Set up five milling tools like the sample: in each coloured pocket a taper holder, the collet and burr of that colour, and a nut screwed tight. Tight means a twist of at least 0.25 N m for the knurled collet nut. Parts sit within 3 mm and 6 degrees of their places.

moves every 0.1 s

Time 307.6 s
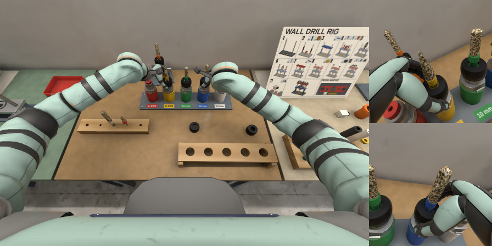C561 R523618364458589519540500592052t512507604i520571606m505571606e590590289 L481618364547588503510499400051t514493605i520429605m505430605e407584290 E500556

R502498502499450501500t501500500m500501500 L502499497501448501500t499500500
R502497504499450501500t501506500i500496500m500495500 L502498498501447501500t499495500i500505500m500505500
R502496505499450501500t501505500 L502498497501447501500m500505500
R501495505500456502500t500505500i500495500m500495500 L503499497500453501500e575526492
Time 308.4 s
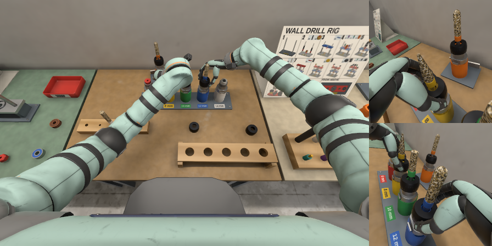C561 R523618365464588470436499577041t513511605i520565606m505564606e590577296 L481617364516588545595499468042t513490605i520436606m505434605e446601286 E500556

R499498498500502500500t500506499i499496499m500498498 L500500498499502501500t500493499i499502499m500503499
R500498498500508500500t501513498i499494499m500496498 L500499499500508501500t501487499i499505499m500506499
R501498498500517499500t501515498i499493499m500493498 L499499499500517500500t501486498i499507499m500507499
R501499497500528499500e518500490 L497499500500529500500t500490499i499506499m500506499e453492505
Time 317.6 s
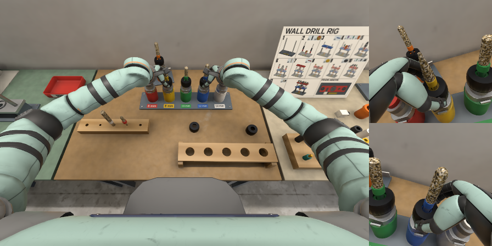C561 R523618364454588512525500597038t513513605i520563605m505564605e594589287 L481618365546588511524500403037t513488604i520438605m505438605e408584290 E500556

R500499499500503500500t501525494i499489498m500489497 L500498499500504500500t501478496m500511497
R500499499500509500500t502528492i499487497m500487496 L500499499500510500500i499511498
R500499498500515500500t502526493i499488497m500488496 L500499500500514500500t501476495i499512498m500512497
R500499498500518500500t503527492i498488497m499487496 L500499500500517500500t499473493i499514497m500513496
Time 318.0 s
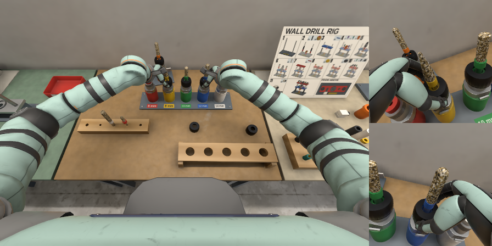C561 R523618364456588517537500593037t511514604i521563605m506564605e591591287 L481618365547588505512500401038t515488605i520438605m505438605e406582291 E500556

R500499498500519500500t505528492i498487497m499486495e483508502 L500498500500519500500t499470492i499515496m500514495
R501499498500519499500m499485495 L501498500500520500500t498469491i499516496
R501499498500520499500t509527493 L502498500500520500500
R501499497501520500500 L502498500500519500500t497469491
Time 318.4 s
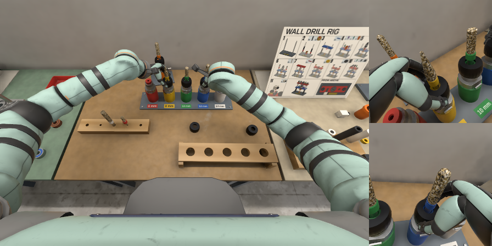C561 R523618364463589528561501579036t507515604i522563605m507565605e583595288 L481618365546588492482500402037t516488605i520438605m504439605e405577292 E500556

R502499497501519500500t512527493i497487497m498483495 L502498499500518500500
R502499497501518499500 L502498499500517501500
R502499497500513499500t514527493i496487497m497483494 L503498498500513501500
R503499497500507500500 Lt495469491m501512497
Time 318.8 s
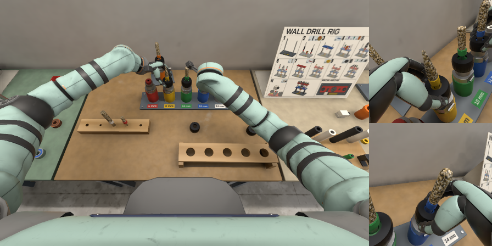C561 R523618364470589536577500564036t506515604i522562605m508566606e574599287 L481618365543588481461500408037t517488605i520438605m504440604e407575294 E500556

Rt516527492m497482493
L503498497500502500500t493469491
hold
Rt516528492
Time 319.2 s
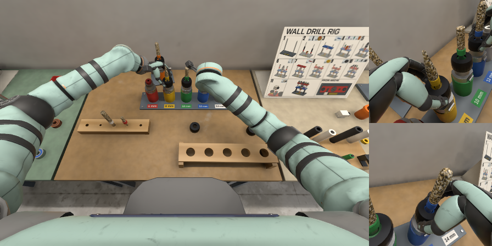C561 R523618364471588536578500563037t508515604i522563605m507566606e574599286 L481618365543588481460500408037t517488605i520438605m505440605e407575294 E500556

hold
R502498498500500500500 L502498498500500500500
Rt517528491i496486496 Lt492469490
hold
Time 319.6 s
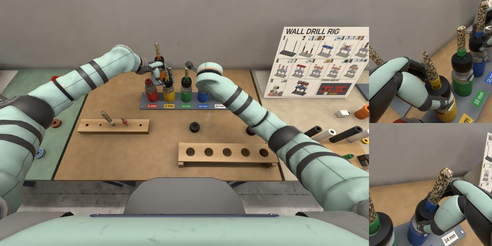C561 R523618364470588536577500564037t509515604i521563605m507566606e574599287 L481618365544588482461500408037t516488605i520438605m505440605e407575294 E500556

hold
Rt505516496i498492498m498489497 Lt496481496i499510498m500507498
Rt494500500i501500500m500499500 Lt499496500i500501500m500501500
Rt489492502i501503501m501502501 Lt501500500i500499500m500499500
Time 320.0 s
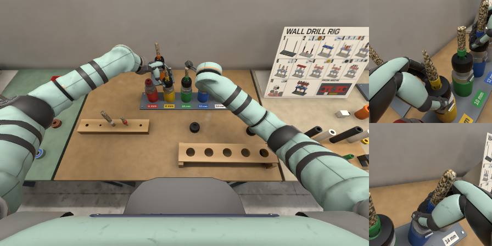C561 R523618364471588536577499563030t525520603i520561605m506565605e574599287 L481618365544588481461500408038t516489605i520438605m505440605e407575294 E500556

Rt489492501i501504500m501503500 Lt500501500i500498500m500498500
Rt493494500i500503500m500502500 Lt500501500i500498500m500497500
Rt493497500i500502500m500503500 Lt500502500i500498500m500497500
Rt493493499i500507500m500507500 Lt499505500i500493500m500492500
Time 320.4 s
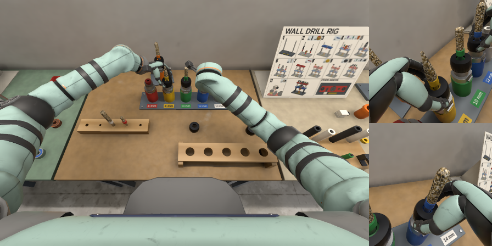C561 R523618364471588536578500563043t515511604i521566605m507568606e573599287 L481618365543588481460500408043t516491605i520435605m505436605e407576294 E500556

Rt496493500i499509500m499507500 Lt498506500i500490500m501488500
Rt500495500i499507500m499504500 Lt497504500i500492500m501491500
Ri499503500m499501500 L500498499
Lt498500500
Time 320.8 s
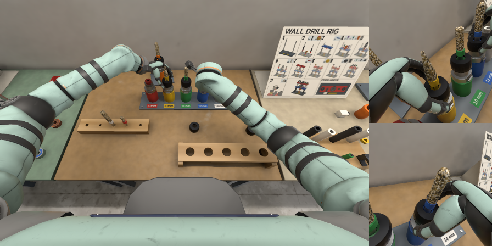C561 R523618364471588536578500563057t512505604i520574605m506574606e573599287 L481618365543588481460500408058t514496605i520426605m506426605e407576294 E500556

Rt501500500 Lt499499500
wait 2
R501491498500502500500 L501490498500501500500
R502481498 L502479498
R501466498 L501464498
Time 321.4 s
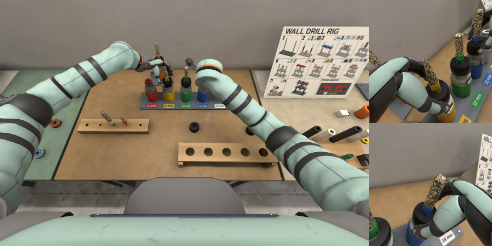C561 R523614364471588537579500562056t512505604i520574605m506574606e572599287 L481614365543588481459500409057t513495605i520426605m506426605e406573295 E500556

R500454497e489491510 L500452497500500501500
R499450494500496500500e491490511 L495451492501501502500
R497453489500490500500e495492508 L488458486502502504500t500498500i500502500m500503500
R495466480500482500500e507497502 L477474475504502507500t500493500i500508500m500508500
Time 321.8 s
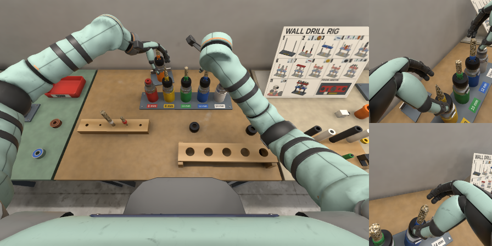C561 R523594362468588534574500567056t512505604i520574605m506574606e568596291 L478594362540590482458500409057t513495605i520426605m506426605e400562295 E500556

R493483472500475500500e521501495 L467489465505502510500t500489500i500512500m500512500
R492500466500470500500 L461504458505503512500t500489500i500511500m500511500
R492513463500467500500 L457516455506503513500t500497500i500505500m500505500
R491528462500466500500 L456530454506503513500t500497500i500503500m500503500
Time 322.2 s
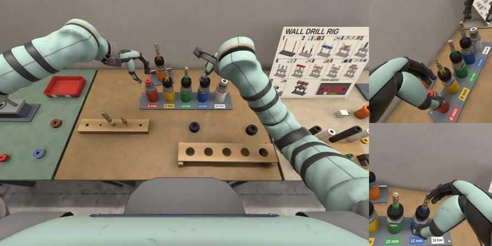C561 R519593347457588518539499592056t512505604i520574605m506574606e580599286 L461596346523597490455502411034t513485605i520438606m506438605e384557281 E500556

R491539463499465500500 L457541454505504513500t500500499m500501500
R490545463499465501500 L460545457505503513500t500494498i500504499m500503499
R491548464499467501500 L464542463505503512500t500499500i500501500m499500500
R493548470500472501500 L474531473503502508500t500494500i500503500m500502500
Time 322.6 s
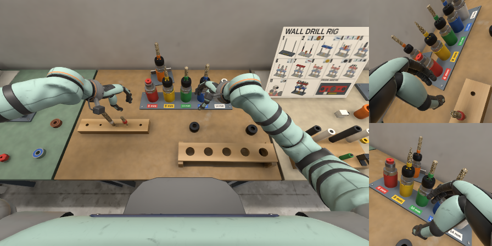C561 R514612331454589495488500599056t512505604i520574605m506574606e594604272 L443614328505600499451501413029t513482604i520441605m505440605e372557263 E500556

R494548477500478501500 L485519482501501505500t500500501i500499501m500499501
R497546486499487501500 L494508491500501503500i500499500
R500541493499494500500
R501530497
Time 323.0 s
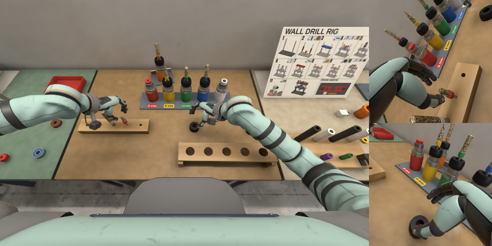C561 R512630324456588484467500594056t512505604i520574605m506574606e596608263 L438620324500600500450500413029t513481605i520440606m505439605e371557259 E500556

R500517498
R500508498
hold
hold
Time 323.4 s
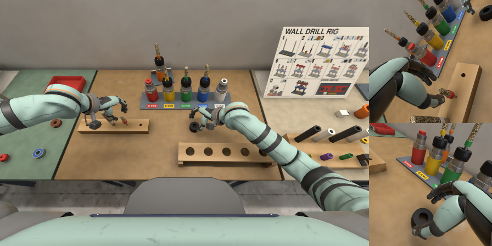C561 R512637324456589484466500594056t512505604i520574605m506574606e595609261 L438620324500600500450500413030t513481605i520440605m505439605e371557259 E500556

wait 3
L501499500
hold
hold
L500498499
hold
R501500499 L501500499
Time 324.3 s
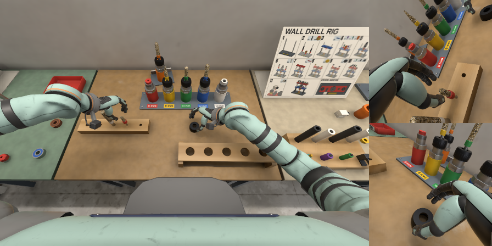C561 R512637324456589484466500594056t512505604i520574605m506574606e595609261 L438620324500600500450500413030t513481605i520440605m505439605e371557259 E500556

R501508499 L501510499
R501516500t500502501i500498500m500497500 L500519499
R501517500t501506500m500498499 L500521499
R501513499t500502500m500498500 L500519499t500498500i500502500m500502500
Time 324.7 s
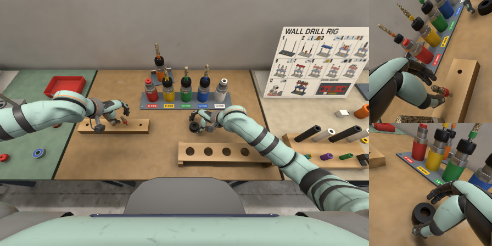C561 R512643324456588484466500594053t512507605i520573605m506572605e594610260 L438627324500600499450500413030t513481605i520440605m505439605e372562259 E500556

R501506499t500505500i500498500m500498500 L501515498t500495499m500503499
Rt500502500i500497500m500497500 L501511499t500498500i500502500m500503500
Rt500505500i500495500m500495500 L501506499t500495500i500505500m500505500
Ri500495500m500495500 Li500505500
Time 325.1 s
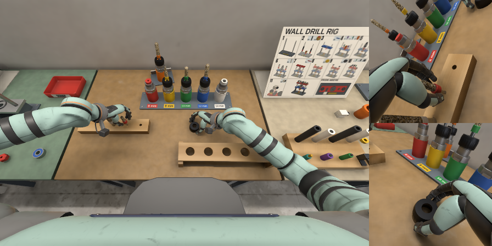C561 R512645324456589484466500594046t513510604i520569605m506569605e594611259 L438633324500600499450500413023t513478604i520442605m505443605e373566259 E500556

Rt500499500i500495500m500495500 Lt500496500i500505500m500505500
Rt500498500i500495500m500495500 Lt499496500i500505500m500505500
Ri500495500m500499500 Lt499496500i500505500m500505500
Ri500495500m500501500 Lt500496500i500505500m500505500
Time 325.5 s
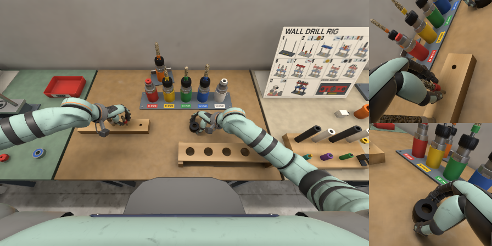C561 R512645324456589484466500594042t512510604i520564605m506565605e594611259 L438633324500600500450500413013t513474605i520448606m505448606e373566259 E500556

Rt500504500i500499500m500498500 Lt500501500m500501500
Rt501511499i499497499m500495499 Lt501493498i499503499m500503499
Rt501517498i499494499m499492498 Lt501487496i499505498m500505497
Rt501517498i499492499m499492498 L500497499t502481493i499506497m499507496
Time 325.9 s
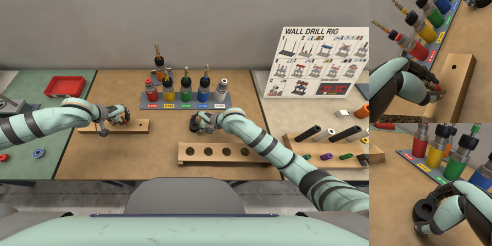C561 R512645324456589484466500594039t513512604i520563605m506564605e594611259 L438633324500600500450500413011t513473605i520450606m505450605e373566259 E500556

Rt501517497i499490498m500491498 L500491499t502483494i499507497
Rt501512499i499493499m500494499 L501483500i498509497m499508497
L503470502t501485495
Rt501512498 L505458507
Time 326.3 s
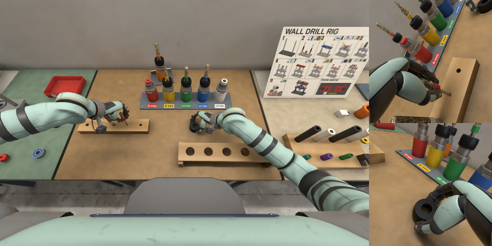C561 R512645324456589484466500594039t512512605i520563605m505563605e594611259 L439625324500600500450500413009t513471604i520450605m504451605e372561259 E500556

L511451516
L516449527
L522456538
L527466545
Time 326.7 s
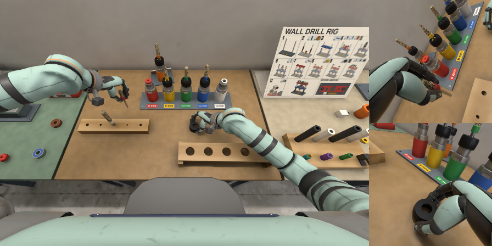C561 R512645324456589484466500594039t512512604i520563605m505563605e594611259 L445605336500600499450499413009t513472604i520450605m504451605e376555271 E500556

L529479547501500500500
L528490547
L525496542
L521498535
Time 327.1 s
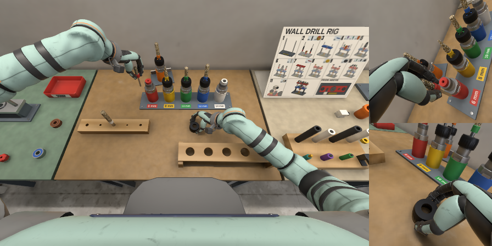C561 R512645324456589484466500594039t513512604i520563605m505563605e594611259 L457600357500600499450499413009t513472604i520450605m504451605e390558288 E500556

L515499525
L509499514
L504499506
hold
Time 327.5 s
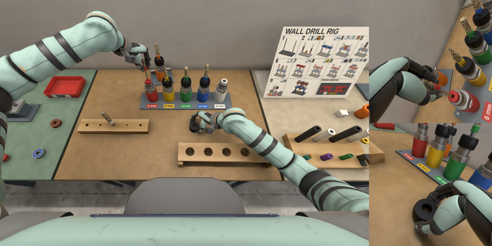C561 R512645324456589484466500594039t513512604i520563605m505563605e594611258 L461600365500600500450500413009t513472604i520450605m504451605e396559294 E500556

hold
hold
hold
hold
L500500498501500498500
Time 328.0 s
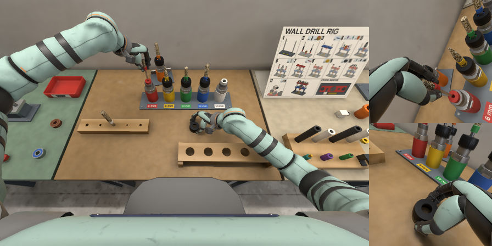C561 R512645324456589484466500594039t513512604i520563605m505563605e594611259 L461600365500600500450500413009t513472604i520450605m504451605e396559294 E500556

L499501497501500497500
Rt500513499 L498502498t500485495m501507497
L499503499
L500504499
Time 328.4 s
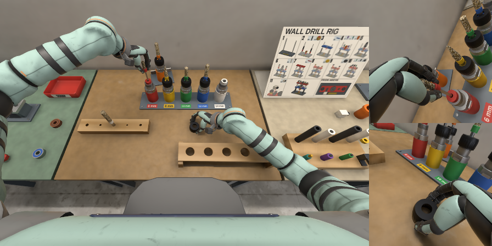C561 R512645324456589484466500594039t512512605i520563605m505563605e594611259 L461602365503600501450502413009t512472604i520450605m506451605e395561292 E500556

L501504499
L501504499
L500503498
L500503498
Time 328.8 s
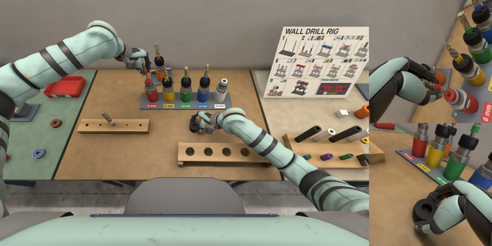C561 R512645324456589484466500594039t512512605i520563605m505563605e594611259 L461604365503600501450502413009t512472604i520450605m506451605e396562292 E500556

L500504499
L501504499
L501504499
L500504499
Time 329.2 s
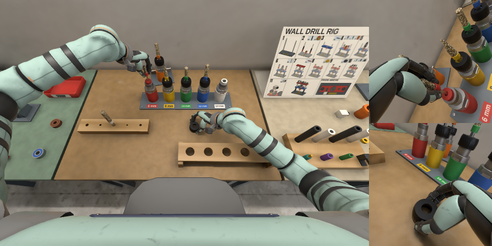C561 R512645324456589484466500594039t512512605i520563605m505563605e594611259 L461607365503600501450502413009t512472604i520450605m506451605e396564292 E500556

L500504499
L500503499
L500503499
L500504499
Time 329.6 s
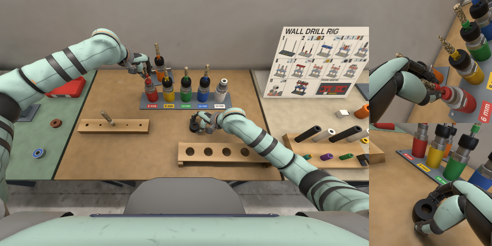C561 R512645324456589484466500594039t512512605i520563605m505563605e594611259 L461609365503600501450502413009t512472604i520450605m506451605e396565292 E500556

L500504499
L500503499
L500502498
hold
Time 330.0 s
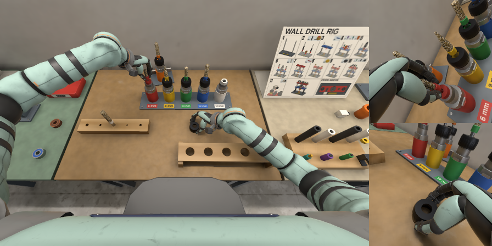C561 R512645324456589484466500594039t512512605i520563605m505563605e594611259 L461611365503600501450502413009t512472604i520450605m506451605e396566291 E500556

L501499499
hold
hold
L500499499500499500500t501488496i499507497m499505497
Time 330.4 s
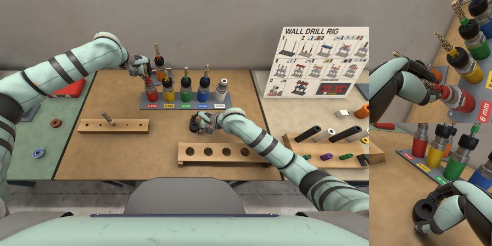C561 R512645324456589484466500594039t512512605i520563605m505563605e594611259 L461611365503600501450502413009t512472604i520450605m506451605e396566292 E500556

R500498499 L500499499500498500500t500496499i500502499m500502499
R500492499 L500498499t500501500i500499500m500499500
R499483500 Lt500501500i499498500
R493469505500503501500 Lt500502500i499498500m500498500
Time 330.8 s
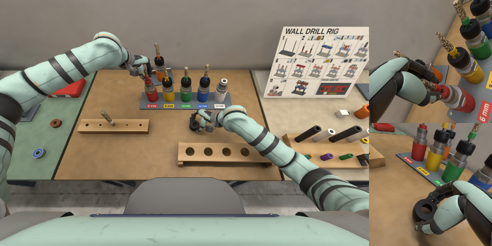C561 R512640324456588484467500594039t512512605i520563605m505563605e594610260 L461611365503600501452502413013t512474605i520449605m506449605e396566292 E500556

R486456511500506501500t500513498 L500496499t500502500i500498500m500498500
R476448518500510500500t500515497i499492498m500493498 L500490499500501500500t500505500i500494500m500493500
R466446526500514500500t501517497m500492498 L499482498500502500500t501508500i500491500m500491500
R459445531500517500500i499491499 L496471495t501506500i500493500
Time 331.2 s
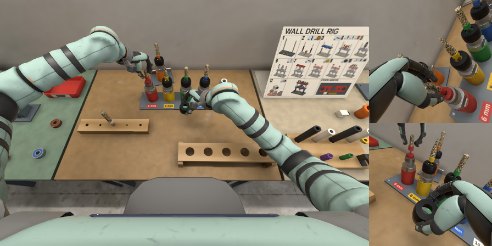C561 R499618334453588492484500599038t511512604i520562605m505563605e583608273 L460605364502600501450502413026t512480605i520442605m506442605e396564292 E500556

R456444533501519500500 L492463491
R454445533501519500500t502517497e444467548 L484470480
R454450533500519500500e457446553 L474481469
R455461533501519499500e463436549 L465491460499500501500
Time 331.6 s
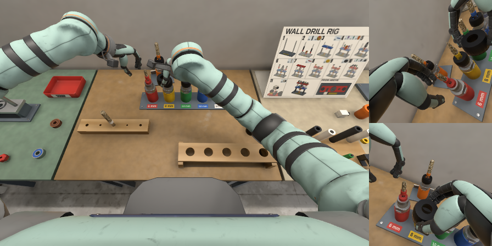C561 R479596350453588505513501599038t511512604i520563606m505563605e561593294 L452595354502600501450502413030t513482605i520440605m506439605e387556285 E500556

R457474533501519500500e461437536 L460499454
R463490529501517501500e458456518 L459508452499500501500
R471501524501514500500e459474504 L460516453
R482508515501509500500e470488498 L463527456
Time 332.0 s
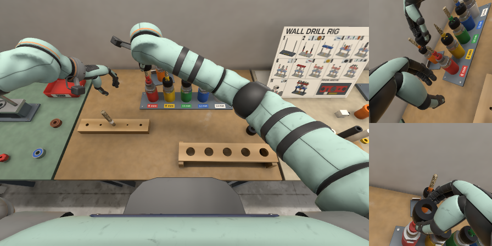C561 R464593363457589516535501594038t511512604i520563606m505563605e543573303 L434600334501600502450502413030t513482605i520440605m506439605e373548263 E500556

R492509508501505501500e484495497 L467533461499500501500
R498506504501502501500 L478527472
L488517483
Rt503517497i499491498 L494507492
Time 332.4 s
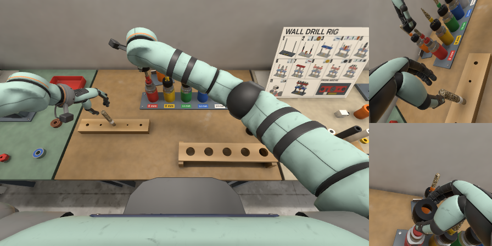C561 R462596365457588518538500592038t511512604i520563606m505563605e539572303 L425611324501600501450501413030t513482605i520440605m506439605e368544250 E500556

L498501497499500501500
hold
hold
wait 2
L502498498
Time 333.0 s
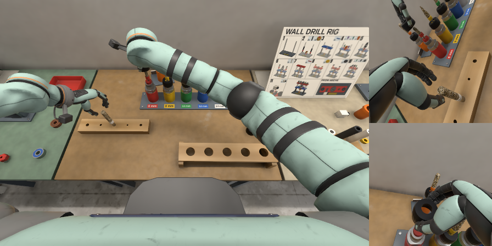C561 R462596365457588518538500593038t512512604i520563606m505563605e539572303 L424611324500600500450500413030t513482605i520440605m506439605e368544250 E500556

hold
hold
R502499498500500498500 L501509499
R502501498500500497500 L501519499
